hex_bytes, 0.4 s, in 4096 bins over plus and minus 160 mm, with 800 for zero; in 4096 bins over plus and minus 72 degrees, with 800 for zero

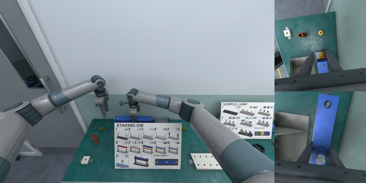R -27 620 506, 0 100 0, 1 0 100, 50. L -236 525 508, 0 100 0, 0 0 100, 46. Base. Camera 1553, 0 55 83, 100 0 0

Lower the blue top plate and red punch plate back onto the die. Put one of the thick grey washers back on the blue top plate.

7F9800875800800800B0C800800800800800800A34800800800
